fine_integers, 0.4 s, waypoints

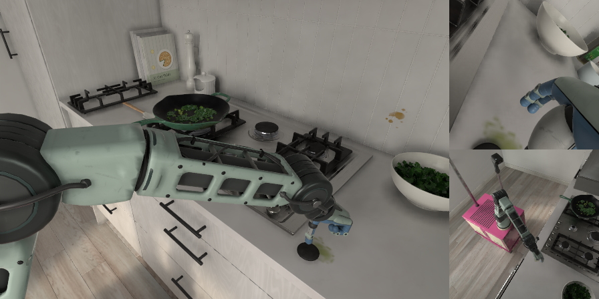R 895 -313 46, 1 0 -100, 94 -34 1, 68, tips 13 -1 104, 20 80 105, 5 80 105, -9 34 56, -18 33 51. Camera 420 -465 540, 61 60 -52, 70 -71 0
89463,-31276,4599,25697,17987,48,6780,1268,-64,10429,1978,7978,10517,513,7972,10527,-853,3375,5588,-1803,3304,5059

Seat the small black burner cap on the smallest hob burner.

87718,-30524,3399,25712,18007,27,6812,1281,-92,10426,1973,7980,10489,511,8015,10526,-854,3377,5591,-1771,3269,5038
